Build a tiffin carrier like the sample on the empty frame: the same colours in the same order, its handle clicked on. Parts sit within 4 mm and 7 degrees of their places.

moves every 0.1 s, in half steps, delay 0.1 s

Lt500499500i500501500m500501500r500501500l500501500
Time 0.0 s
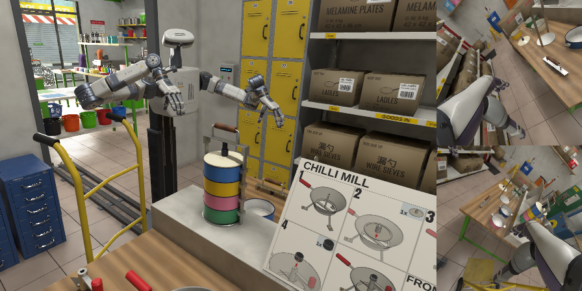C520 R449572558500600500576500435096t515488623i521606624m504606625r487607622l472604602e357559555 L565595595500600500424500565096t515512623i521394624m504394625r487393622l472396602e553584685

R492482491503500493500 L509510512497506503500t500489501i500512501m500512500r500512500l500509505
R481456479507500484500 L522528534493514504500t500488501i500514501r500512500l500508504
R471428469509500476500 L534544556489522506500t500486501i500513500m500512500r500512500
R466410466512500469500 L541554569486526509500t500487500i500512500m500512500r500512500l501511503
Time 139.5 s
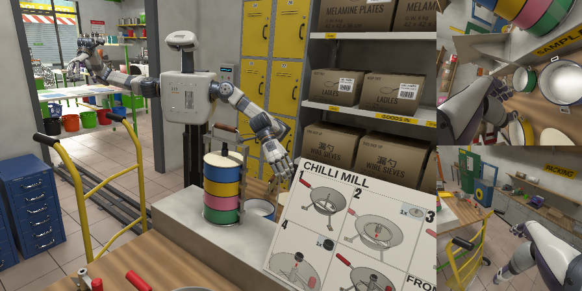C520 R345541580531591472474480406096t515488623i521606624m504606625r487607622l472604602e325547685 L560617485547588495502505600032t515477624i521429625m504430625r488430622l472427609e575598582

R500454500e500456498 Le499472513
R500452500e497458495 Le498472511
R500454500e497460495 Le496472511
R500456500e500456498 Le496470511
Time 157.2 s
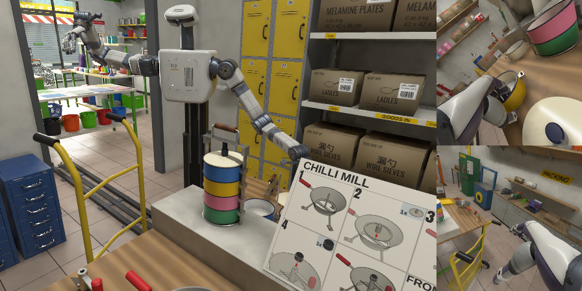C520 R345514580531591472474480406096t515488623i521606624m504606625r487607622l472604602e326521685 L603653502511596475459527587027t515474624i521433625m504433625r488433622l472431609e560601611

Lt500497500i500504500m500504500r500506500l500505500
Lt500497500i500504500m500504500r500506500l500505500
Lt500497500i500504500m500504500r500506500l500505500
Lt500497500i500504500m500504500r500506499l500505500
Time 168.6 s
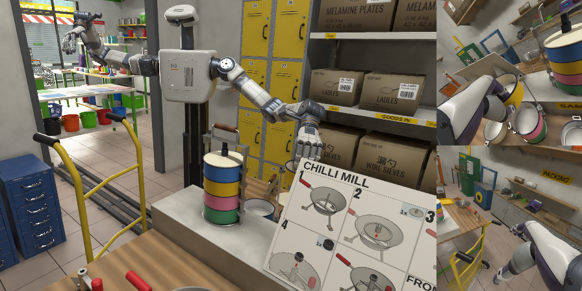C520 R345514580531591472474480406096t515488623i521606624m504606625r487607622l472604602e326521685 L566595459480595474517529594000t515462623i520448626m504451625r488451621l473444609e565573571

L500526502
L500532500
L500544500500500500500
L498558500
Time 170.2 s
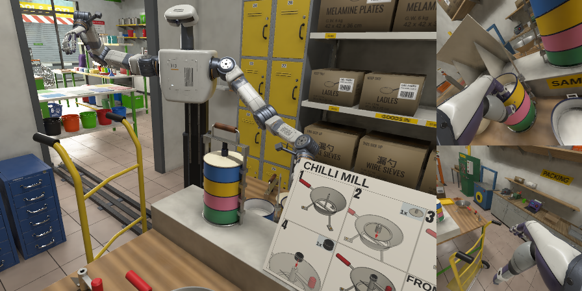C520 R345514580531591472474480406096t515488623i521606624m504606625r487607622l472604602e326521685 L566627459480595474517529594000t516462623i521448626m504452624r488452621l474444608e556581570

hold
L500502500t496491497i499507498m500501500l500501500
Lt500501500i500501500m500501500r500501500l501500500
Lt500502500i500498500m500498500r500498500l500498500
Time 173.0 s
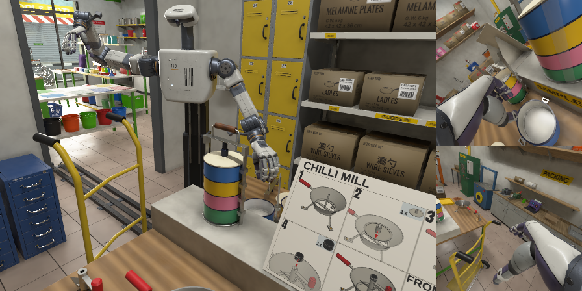C520 R345514580531591472474480406096t515488623i521606624m504606625r487607622l472604602e326521685 L540618484506596473459526587032t515477625i521430626m504430625r487430622l472428609e551602595

L441590523505462495500
L451588519503468495500
L460576515503474495500
L473550510501482496500
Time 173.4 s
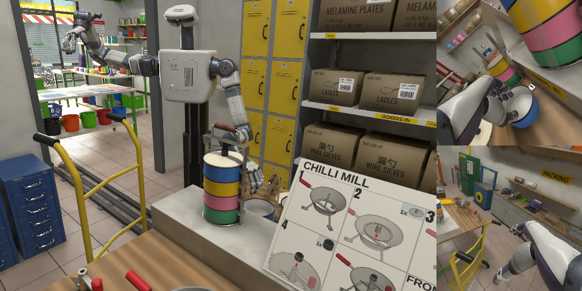C520 R345514580531591472474480406096t515488623i521606624m504606625r487607622l472604602e326521685 L529637489516596479438526574032t515477625i521430626m504430625r487430622l472428609e530611597

L487524505
hold
L502502500502500500500
hold
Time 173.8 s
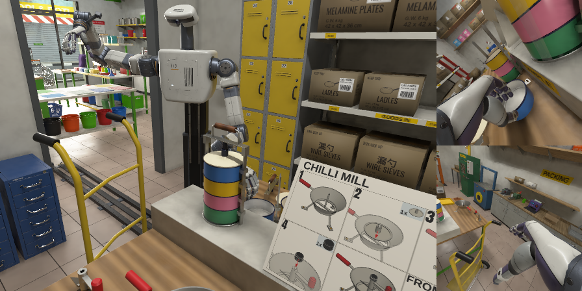C520 R345514580531591472474480406096t515488623i521606624m504606625r487607622l472604602e326521685 L527640490518596480435527571032t515477625i521430626m504430625r487430622l472428609e527611597

L500500500
L500502500
L500516500
L500532500
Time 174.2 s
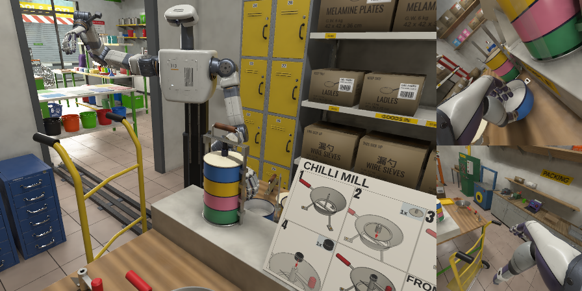C520 R345514580531591472474480406096t515488623i521606624m504606625r487607622l472604602e326521685 L527642489518596480435527571032t515477625i521430626m504430625r487430622l472428609e527611597

L500540500e503500503
L500542500
L500540500
L500536500
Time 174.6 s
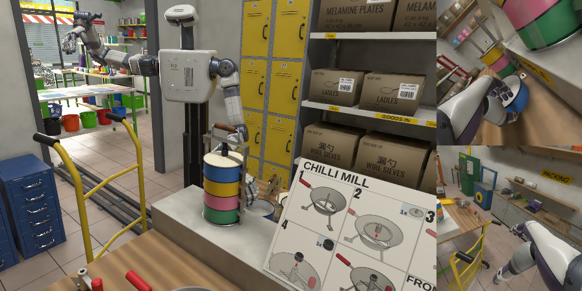C520 R345514580531591472474480406096t515488623i521606624m504606625r487607622l472604602e326521685 L527650489518596480435527571032t515477625i521430626m504430625r487430622l472428609e527612597

L500522500
hold
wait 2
Lt500493500i500506500m500505500r500505500l500505500
hold
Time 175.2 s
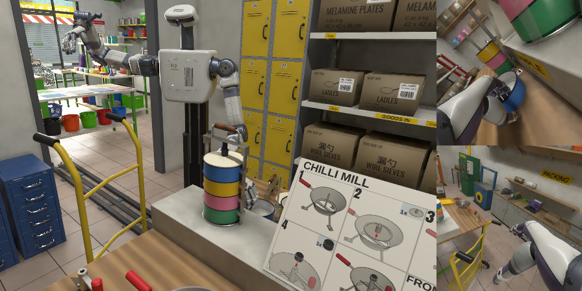C520 R345514580531591472474480406096t515488623i521606624m504606625r487607622l472604602e326521685 L527653489518596480435527571032t515476625i521430626m504430625r487430622l472428609e526612597

Lt500493500i500506500m500505500r500505500l500505500
Lt500494500i500506500m500505500r500505500l500506500
Lt500494500i500506500m500505500r500505500
Lt500494500i500506500m500505500r500505500l500506500
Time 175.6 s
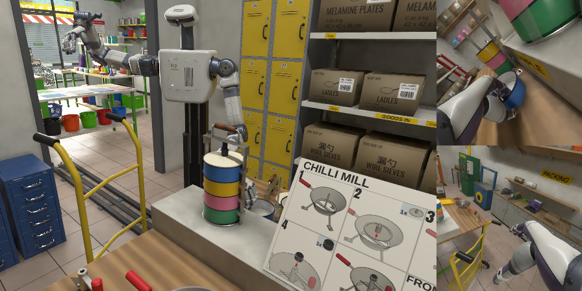C520 R345514580531591472474480406096t515488623i521606624m504606625r487607622l472604602e326521685 L527653489518596480435527571015t515467625i521438626m504437626r487437622l472435609e526612597

Lt500494500i500506500m500506500r500505500l500506500
Lt500498500i500506500m500506500r500505500l500502500
Lt500500499i500507499m500506499r500505500l500500499
Lt500500499i500502499m500506500r500505500
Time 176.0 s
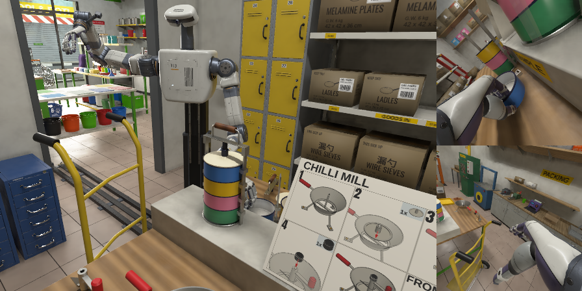C520 R345514580531591472474480406096t515488623i521606624m504606625r487607622l472604602e326521685 L527653489518596480435527571005t515464625i522444627m504444626r487443622l472440610e526612597

Lt500491498i499505499m500501500r500508500l500501500
Lt501481494i499508497m500501498l500500501
Lt502475491i499513495m500503497l500501500
Lt502478492i499512495m500502498r501505498l500502499
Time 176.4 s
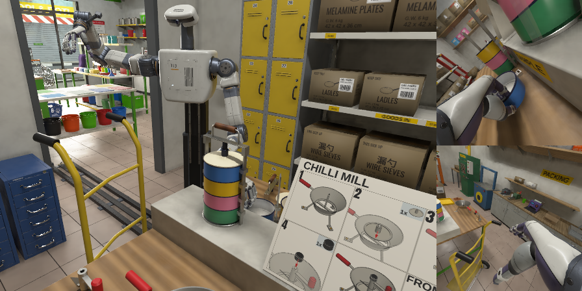C520 R345514580531591472474480406096t515488623i521606624m504606625r487607622l472604602e326521685 L527653489518596480435527571001t515463625i521445626m504448624r487449623l472440610e526612597

Lt502481494i499511496m500501500
Ll500501500
Lt501482493
hold
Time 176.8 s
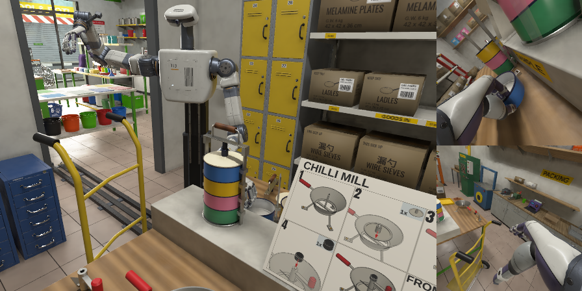C520 R345514580531591472474480406096t515488623i521606624m504606625r487607622l472604602e326521685 L527653489518596480435526572000t516462625i521444626m504448624r487450623l472441609e526612597

L500498500
L500488500
L500476500
L500460500
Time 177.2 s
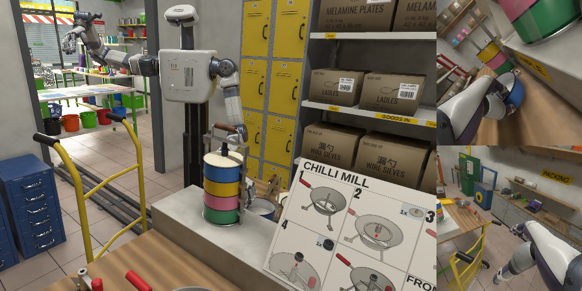C520 R345514580531591472474480406096t515488623i521606624m504606625r487607622l472604602e326521685 L527651489518596480435526572000t516462625i521445626m504448624r487450623l472441609e526612597

L500446500
L502430500t500480492i499514494m500502499r501505498
L502420500500502500500t501478491i499515494
L503408497500508500500t501476490i498516494m501503499r501505497l501501500e524490487
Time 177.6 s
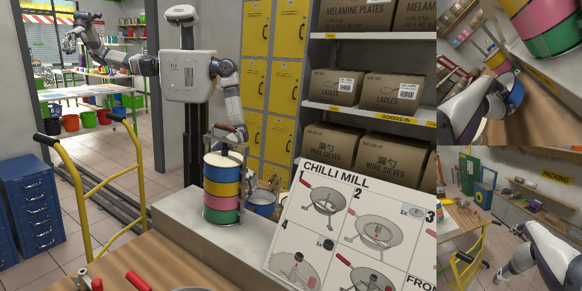C520 R345514580531591472474480406096t515488623i521606624m504606625r487607622l472604602e326521685 L528638489517596480436526572000t516462625i522445626m504449624r487450623l472441609e527611596

L505400497500516498500i498515494e537486484
L509394496500522498500
L511392496500524500500l500501500
L514388491500526500500
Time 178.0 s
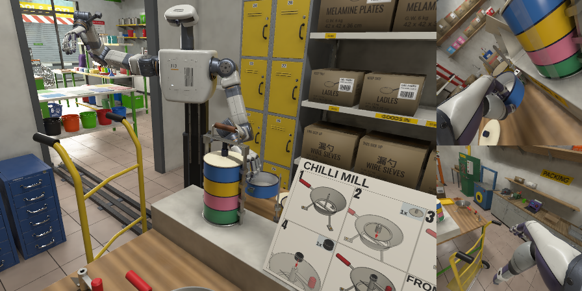C520 R345514580531591472474480406096t515488623i521606624m504606625r487607622l472604602e326521685 L529616488515596478446527580000t516462625i522445626m505449624r487450622l473442609e535608592

L514390491500526500500
L518390488500528500500e547462461
L523390485500532500500
L532402479500534500500
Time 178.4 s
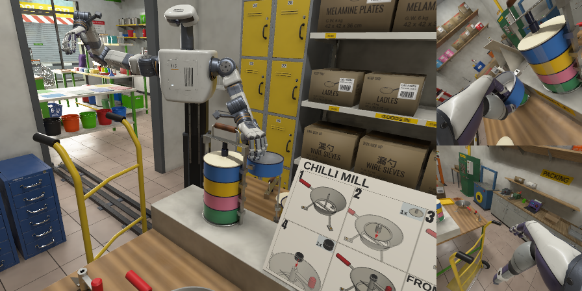C520 R345514580531591472474480406096t515488623i521606624m504606625r487607622l472604602e326521685 L533594486510596476464526589000t516462625i522445626m505449624r487450622l473442609e544600584

L543416472498536500500
L552444466498538500500
L559470461500538500500
L566490455500536500500
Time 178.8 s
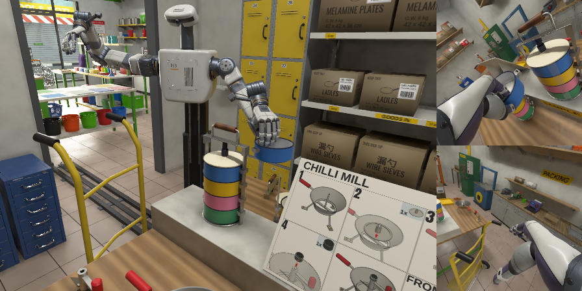C520 R345514580531591472474480406096t515488623i521606624m504606625r487607622l472604602e326521685 L542581479503597474489526596000t516462625i522445626m505449624r487450622l473442609e554591579

L570500452498536500500
L573506450498538500500t500476490m500502498l501501500
L575508449498538500500
L575506449498536500500
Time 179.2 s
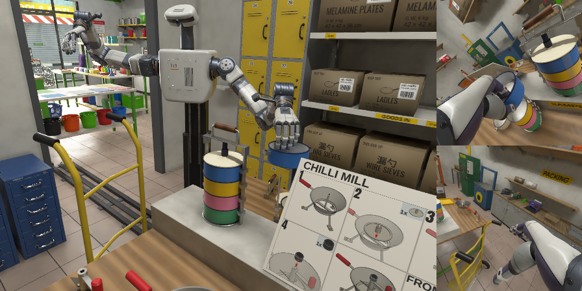C520 R345514580531591472474480406096t515488623i521606624m504606625r487607622l472604602e326521685 L557582469496597474515526595000t516462625i522445626m505449623r487450622l473442609e561582575

L570506452498532500500
L559506459498528500500
L544506468498522498500
L527504482498514498500
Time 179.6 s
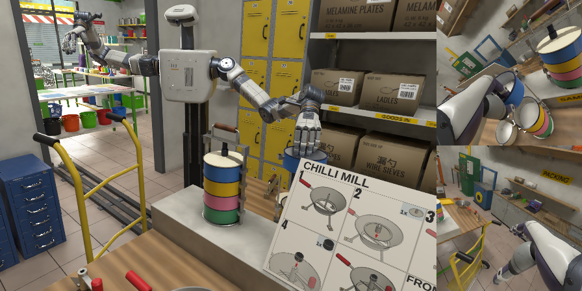C520 R345514580531591472474480406096t515488623i521606624m504606625r487607622l472604602e326521685 L569583460490596475534527590000t516462625i522445626m505449623r487450622l473442609e562570566

hold
hold
hold
hold
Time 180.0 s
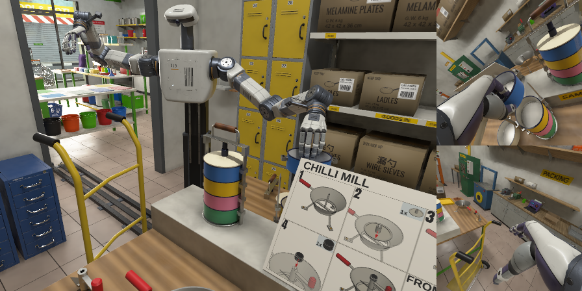C520 R345514580531591472474480406096t515488623i521606624m504606625r487607622l472604602e326521685 L570583459490596475536527589000t516462625i522445626m505449623r487450622l473442609e562569565

L500514500504504499500
L500530498506508501500
L500542498
L500546500502502500500
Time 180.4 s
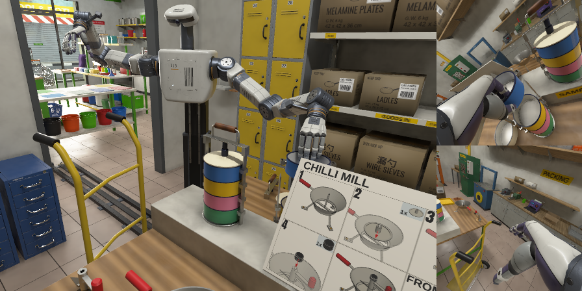C520 R345514580531591472474480406096t515488623i521606624m504606625r487607622l472604602e326521685 L570589459489597478539524589000t516462625i522445626m505449623r487450622l473442609e561568563

L500530502
hold
hold
Lt499476490m500501499l501501499
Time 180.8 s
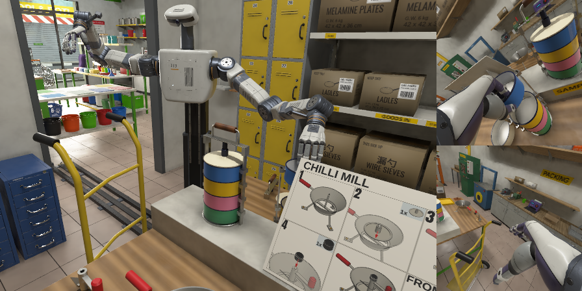C520 R345514580531591472474480406096t515488623i521606624m504606625r487607622l472604602e326521685 L570593459489597479540524589000t516462625i522445626m505449623r487450622l473442609e560569564

hold
L500504500
L500514500r501505498l500499500
L500522500
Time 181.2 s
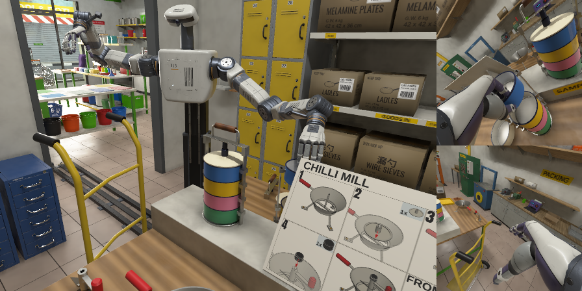C520 R345514580531591472474480406096t515488623i521606624m504606625r487607622l472604602e326521685 L570594459489597479540523589000t516462625i522445626m505449623r487450622l473442609e560570564

L500522500
L500528500
L500538500r502506497l499500500
L498550500
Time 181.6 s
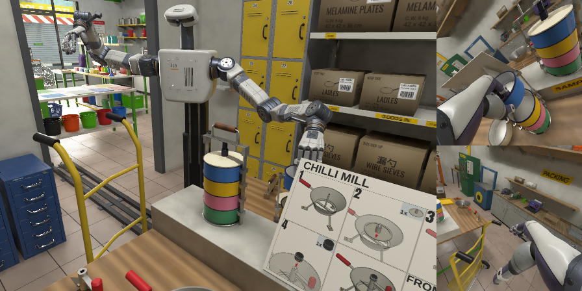C520 R345514580531591472474480406096t515488623i521606624m504606625r487607622l472604602e326521685 L570599459489597479540523589000t516462625i522445626m505449623r487450622l473442609e560571564

L500560500
L500558500
L500546500
L500530500
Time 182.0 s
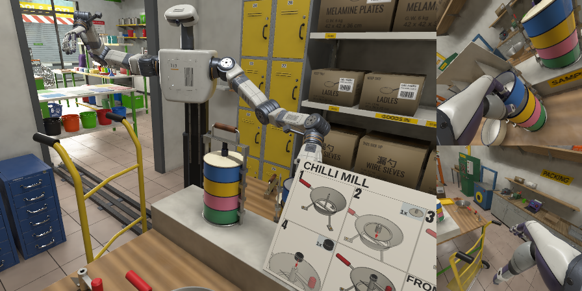C520 R345514580531591472474480406096t515488623i521606624m504606625r487607622l472604602e326521685 L570612459489597479539524589000t516462625i522445626m505449623r488450622l472441609e557574565

L500522500
L500516500
hold
hold
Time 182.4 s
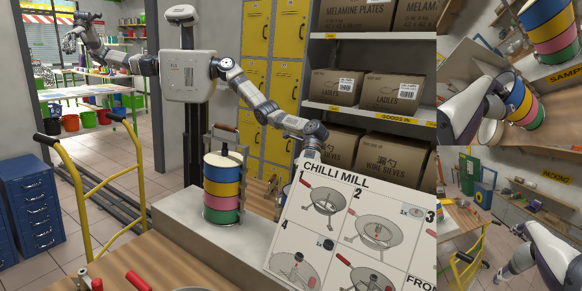C520 R345514580531591472474480406096t515488623i521606624m504606625r487607622l472604602e326521685 L570615459489597479540524589000t516462625i522445626m505449623r488450622l472441609e556575564

Lt498477491m499501500r500505497l501501500
hold
Lt499482494i498511496m500501500r500504498
L500502500t500494498i499504499r501501500
Lt500501500i500499500m500499500r500499500l499498500
Lt500503500i501497500m500497500r500497500l500498500
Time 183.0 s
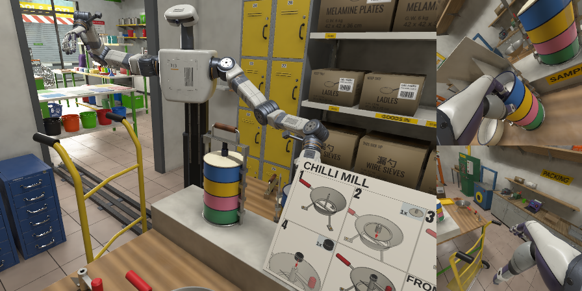C520 R345514580531591472474480406096t515488623i521606624m504606625r487607622l472604602e326521685 L570615459489597479540524589000t515462625i521445627m504448624r487449622l473442609e556575564

Lt500505500i501495500m500495500r500496500l499494500
Lt500516499i500485499m501484501r500477501l500488500
Lt500516499i500483498m500486501r501483500
Lt500511499i499488499m500486501r501490499l500489500
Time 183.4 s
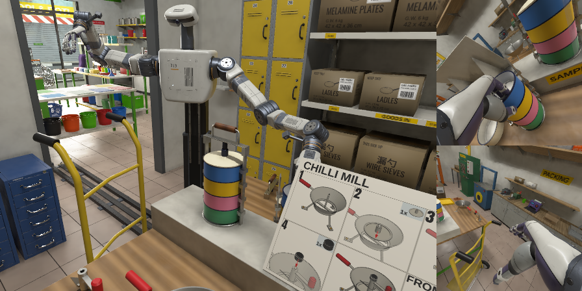C520 R345514580531591472474480406096t515488623i521606624m504606625r487607622l472604602e326521685 L570615459489597479539524589015t516469625i522438626m504441624r487441623l472435609e556575564

Lr500495499
hold
L500496500i500501500
L500470500t499500500
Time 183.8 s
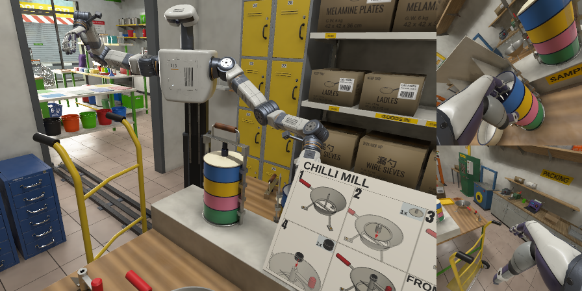C520 R345514580531591472474480406096t515488623i521606624m504606625r487607622l472604602e326521685 L570615459489597479539524589038t516480624i521426625m504427625r488427622l472424609e556575564

L503442503m500499500
L511432524
L519444549
L526474574502500502500
